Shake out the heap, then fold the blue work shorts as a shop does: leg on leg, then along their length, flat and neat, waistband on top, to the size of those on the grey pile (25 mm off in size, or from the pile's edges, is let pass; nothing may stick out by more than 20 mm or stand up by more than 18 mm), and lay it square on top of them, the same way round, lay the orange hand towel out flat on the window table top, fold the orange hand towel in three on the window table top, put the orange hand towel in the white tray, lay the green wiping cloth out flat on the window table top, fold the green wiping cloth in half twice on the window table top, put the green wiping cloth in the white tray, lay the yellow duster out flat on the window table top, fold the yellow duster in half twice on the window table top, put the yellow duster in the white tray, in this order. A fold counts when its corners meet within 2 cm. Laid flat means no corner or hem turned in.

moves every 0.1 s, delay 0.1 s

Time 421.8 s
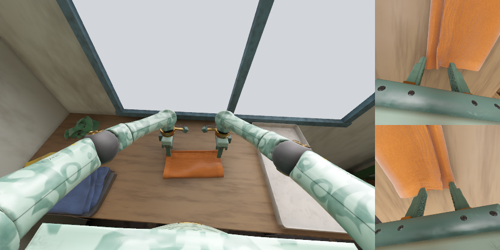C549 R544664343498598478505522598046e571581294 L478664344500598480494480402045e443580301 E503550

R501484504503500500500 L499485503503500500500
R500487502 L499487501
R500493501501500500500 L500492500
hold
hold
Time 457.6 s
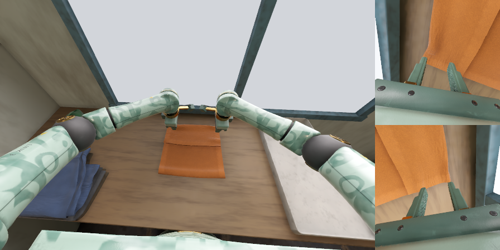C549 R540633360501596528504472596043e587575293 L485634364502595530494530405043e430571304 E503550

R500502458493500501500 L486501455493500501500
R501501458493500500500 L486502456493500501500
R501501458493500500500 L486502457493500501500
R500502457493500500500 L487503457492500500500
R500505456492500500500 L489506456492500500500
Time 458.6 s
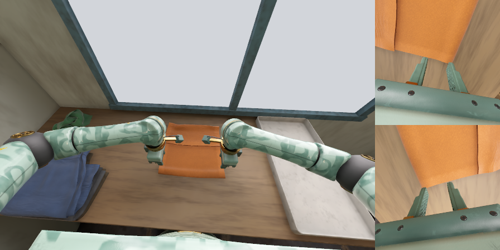C549 R540638315499600504504496600040e604579282 L474639318500600506494506400040e406574293 E503550

R499504486497500500500 L500504486497500500500
L500501495
R500500499
hold
R500500500499500500493 L501500500499500500493
R498503503498500500500 L503502503498500500500
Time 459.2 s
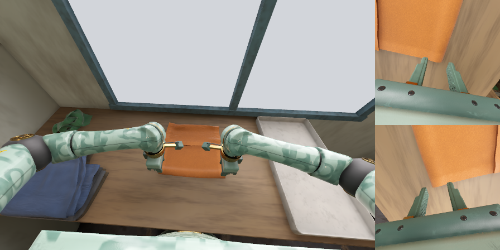C549 R540639310499600501504500600040e605580280 L474640313500600502494502400040e406575292 E503550

R495506507496500500485 L506505507496500500485
R492511512494500501500 L510510512494500501500
R489515516493500501491 L512514516492500501492
R490516515492500501500 L511516515492500500500
R493515512493500501500 L508515511493500500500
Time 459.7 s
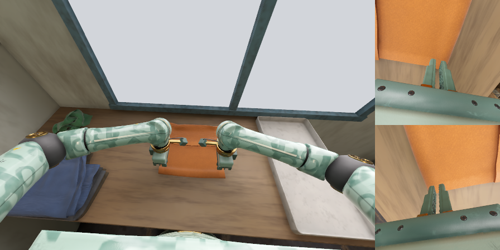C549 R537644314499600492504508600008e598581283 L478645318499600493494493400009e413576295 E503550

R496514507494500500500 L504514506494500500500
R498513503495500500500 L502513502495500500500
R499510502497500500500 L501510500497500500500
R500507501498500500500 L500507500498500500500
L500503499
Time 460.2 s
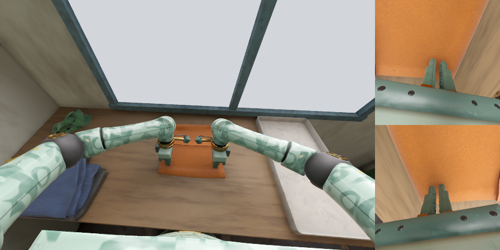C549 R535651318498598480504520598008e590584286 L480652321499598482494482402009e421579296 E503550

L500501499
hold
hold
hold
R500501499
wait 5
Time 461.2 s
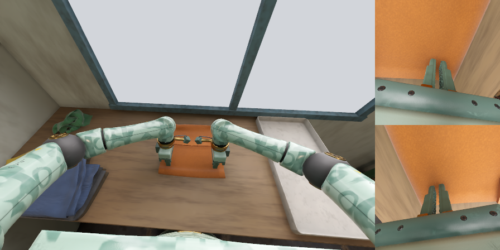C549 R535652318498598480504520598008e590584286 L480653321499598481494481402009e421580296 E503550

hold
R499501497 L500501497
R499501493 L499501493
R499500487 L499500486
R499500480 L499500480
R499499477 L498499478500500501497
R499498477 L498498477
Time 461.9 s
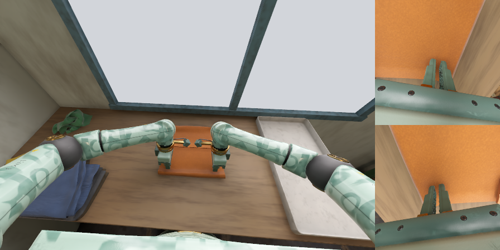C549 R534652313498598480504520598008e592584284 L480652316499598482494482402009e419580295 E503550

R498498478 L498498477
R499499478 L498499477499500500507
R498500477 L499500477
R498500477 L499501477
R498501477 L499501477
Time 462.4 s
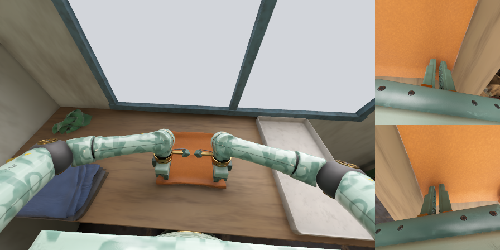C549 R533651302498598480504520598008e597585281 L479652304499598481494481402009e414581292 E503550

R499501477 L498501477
R499501477 L498501477
R499501477 L499500477500500500497
R498502477 L499499477
R498500477 L498498477500500500507
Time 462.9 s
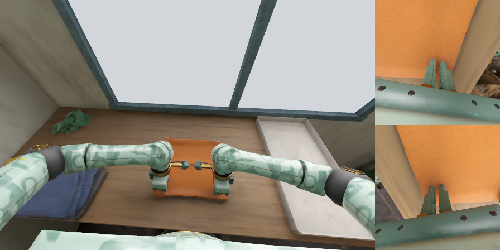C549 R533652290498598480504520598008e600587277 L479652292499598482494482402002e411582289 E503550

R499498477 L498498478
R499498477 L499499478499500500500
R498498478 L499500478
R498499478 L499501477
R499500478 L498501477
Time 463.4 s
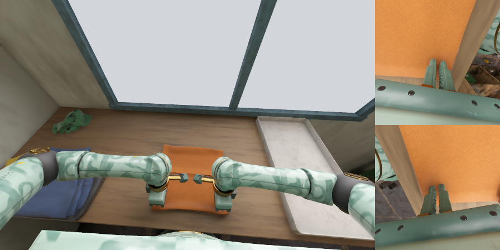C549 R532651278498598480504520598008e602588274 L478652281499598481494481402008e408584286 E503550

R499501478 L498501477
R499501477 L499501477
R498501477 L499501477
R498501480 L499500480
R499501484 L499499484
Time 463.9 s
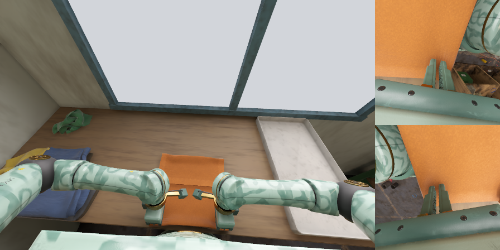C549 R531652266498598480504520598008e602591270 L477652268499598481494481402008e407586283 E503550

R500501490 L499499490
hold
hold
hold
R500497500 L500496501
R500494502499501501500 L500493502
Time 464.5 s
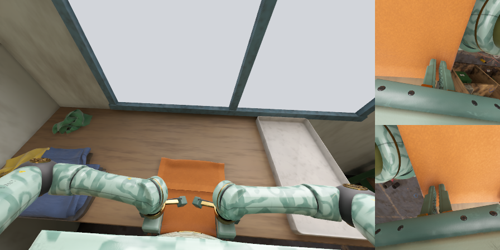C549 R531652261498598480504520598008e603592268 L477652264499598481494481402008e407587282 E503550

R500492507 L501492507
R500492513 L502492512
R501495519 L501495518
R501499521 L501499520499499499500
R500505515 L501505516
